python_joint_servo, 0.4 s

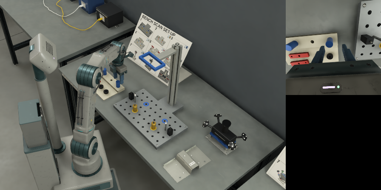R joints -54 14 1 97 0 70 33, 332 379 90, 0 0 -100, 37 -93 0, 50. Torso joints 271. Base. Camera 4 -1141 1504, 21 68 -70, 96 -28 2
arm.servo_j([-0.936, 0.237, 0.015, 1.694, -0.005, 1.213, 0.571])
arm.gripper.move(0.050)
torso.move(0.271)
base.move(0.000, 0.000, 0.000)

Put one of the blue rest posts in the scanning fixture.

arm.servo_j([-0.946, 0.263, 0.024, 1.662, -0.005, 1.216, 0.588])
